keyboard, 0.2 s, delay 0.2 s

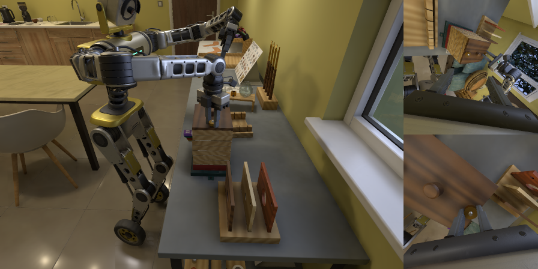R 40 409 706, 1 100 0, 72 -1 -69, 27. L 100 245 1024, -25 68 -70, 13 -69 -71, 75. Base. Camera 653, 0 55 84, 100 0 0

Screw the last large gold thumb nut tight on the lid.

R> z14
